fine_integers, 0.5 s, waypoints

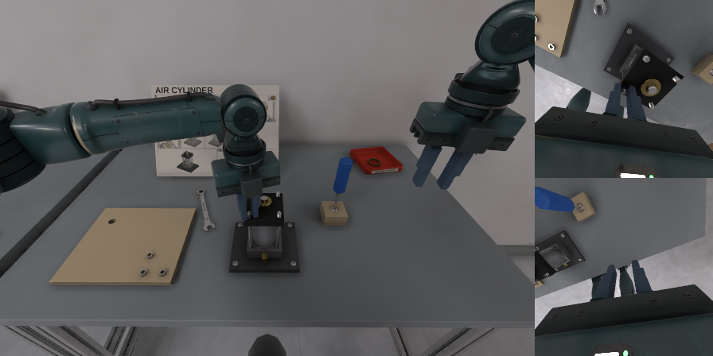R 420 -273 256, 0 0 -100, -17 -99 0, 28. L 441 37 157, -1 0 -100, 31 -95 0, 12. Base. Head 0 38. Camera 116 0 496, 79 0 -62, 0 -100 0
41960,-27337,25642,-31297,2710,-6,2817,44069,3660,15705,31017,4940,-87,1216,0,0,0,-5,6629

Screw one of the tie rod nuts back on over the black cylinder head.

41946,-27361,25646,-31293,2711,-4,2817,44069,3655,15603,31037,-4854,-75,15,16,-2,-1,16,6610
